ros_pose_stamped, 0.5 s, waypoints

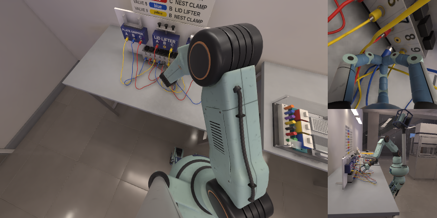R 553 312 38, 74 -1 -67, 28 -91 32, 1, tips 0 -8 133, 6 3 130, -7 7 134. Base. Head 18 68. Camera 26 228 661, 35 12 -93, 31 -95 0
pose: {position: {x: 0.5534, y: 0.3119, z: 0.0385}, orientation: {x: 0.894, y: 0.195, z: 0.393, w: 0.093}}
gripper: {position: 0.0006}
thumb: {thumb_x: 0.0000, thumb_y: -0.0082, thumb_z: 0.1332}
index: {index_x: 0.0062, index_y: 0.0034, index_z: 0.1303}
middle: {middle_x: -0.0065, middle_y: 0.0070, middle_z: 0.1338}
base: {forward: 0.0000, left: 0.0000, turn_left: 0.000}
head: {pan: 0.319, tilt: 1.189}

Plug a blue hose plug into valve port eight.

pose: {position: {x: 0.5645, y: 0.3109, z: 0.0391}, orientation: {x: 0.911, y: 0.166, z: 0.364, w: 0.103}}
gripper: {position: 0.0000}
thumb: {thumb_x: 0.0000, thumb_y: -0.0003, thumb_z: 0.1278}
index: {index_x: 0.0012, index_y: 0.0003, index_z: 0.1269}
middle: {middle_x: 0.0035, middle_y: -0.0020, middle_z: 0.1248}
base: {forward: 0.0001, left: -0.0002, turn_left: 0.000}
head: {pan: 0.316, tilt: 1.189}
